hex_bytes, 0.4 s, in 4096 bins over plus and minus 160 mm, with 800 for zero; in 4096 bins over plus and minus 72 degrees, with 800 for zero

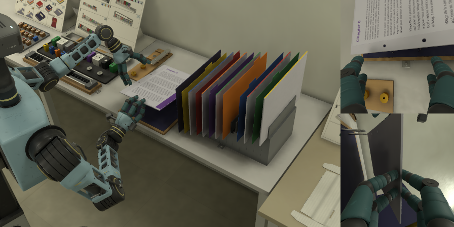R -195 1108 1303, 58 -35 74, -22 -94 -27, 0, tips 19 -5 129, 19 9 131, -19 9 132, -19 -5 129. L -221 1116 1510, 53 84 -15, -60 24 -76, 112, tips 19 66 131, 19 -66 131, -19 -66 131, -19 66 131. Base. Camera 1211, -5 67 74, 100 7 0

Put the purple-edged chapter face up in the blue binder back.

80C74F7BF7E17F97FFFFF7FF7F080F8008008008007F37F3800800800800800800800800800000800800800800800800800800800800800800800800800
